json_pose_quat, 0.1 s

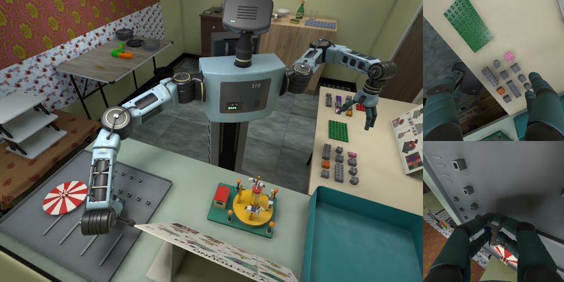R 361 -529 826, -65 -9 -76, 69 -49 -53, 0, tips 19 -5 131, 19 6 131, -19 12 130, -19 -12 131. L 169 504 977, 0 -1 -100, 92 39 0, 112, tips 19 66 131, 19 -66 131, -19 -66 131, -19 66 131. Base. Camera 838 -254 1575, -72 12 -69, 16 99 1
{"right": {"position": [0.361, -0.529, 0.826], "rotation": [0.137, -0.803, -0.485, 0.319], "gripper": 0.000, "thumb": [0.019, -0.005, 0.131], "index": [0.019, 0.006, 0.131], "middle": [-0.019, 0.012, 0.130], "ring": [-0.019, -0.012, 0.131]}, "left": {"position": [0.169, 0.504, 0.977], "rotation": [0.003, 0.551, 0.834, -0.002], "gripper": 0.112, "thumb": [0.019, 0.066, 0.131], "index": [0.019, -0.066, 0.131], "middle": [-0.019, -0.066, 0.131], "ring": [-0.019, 0.066, 0.131]}, "base": [0.000, 0.000, 0.000]}

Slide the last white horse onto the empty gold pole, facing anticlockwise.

{"right": {"position": [0.361, -0.529, 0.822], "rotation": [0.140, -0.802, -0.486, 0.317], "thumb": [0.019, 0.008, 0.125], "index": [0.019, -0.014, 0.120], "middle": [-0.019, -0.005, 0.122], "ring": [-0.019, 0.006, 0.122]}, "left": {"position": [0.169, 0.505, 0.977]}}
